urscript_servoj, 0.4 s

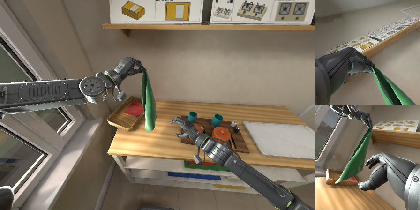R joints 11 50 -39 129 8 -14 52, 448 -58 1098, 43 66 -62, 60 31 74, 52, tips 12 7 104, 20 71 105, 5 72 105, -8 34 55, -18 33 50. L joints 116 60 -115 124 156 31 -56, 560 101 1341, 72 -51 -47, -39 27 -88, 0, tips 13 -37 105, 24 -43 106, 5 -40 105, -8 -36 47, -18 -35 42. Torso joints 852. Base. Head 4 42. Camera 137 6 1529, 74 5 -67, 7 -100 0
servoj([0.1934, 0.8807, -0.6789, 2.2572, 0.1438, -0.2378, 0.9144]) # right
rq_move(92) # right
set_thumb([0.012, 0.007, 0.104]) # right
set_index([0.020, 0.071, 0.105]) # right
set_middle([0.005, 0.072, 0.105]) # right
set_ring([-0.008, 0.034, 0.055]) # right
set_little([-0.018, 0.033, 0.050]) # right
servoj([2.0225, 1.0512, -1.9992, 2.1664, 2.7183, 0.5389, -0.9838]) # left
rq_move(255) # left
set_thumb([0.013, -0.037, 0.105]) # left
set_index([0.024, -0.043, 0.106]) # left
set_middle([0.005, -0.040, 0.105]) # left
set_ring([-0.008, -0.036, 0.047]) # left
set_little([-0.018, -0.035, 0.042]) # left
set_torso([0.852])
set_base([0.000, 0.000, 0.0000])
set_head([0.0698, 0.7318])

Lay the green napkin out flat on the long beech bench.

servoj([0.1608, 0.7625, -0.6701, 2.1411, 0.2727, -0.1788, 1.0447]) # right
set_thumb([0.012, 0.008, 0.104]) # right
set_ring([-0.008, 0.034, 0.056]) # right
set_little([-0.018, 0.033, 0.051]) # right
servoj([2.0220, 1.0513, -1.9987, 2.1664, 2.7173, 0.5391, -0.9833]) # left
set_thumb([0.016, -0.065, 0.093]) # left
set_index([0.017, -0.031, 0.101]) # left
set_middle([0.004, -0.028, 0.098]) # left
set_ring([-0.009, -0.035, 0.047]) # left
set_little([-0.018, -0.034, 0.043]) # left
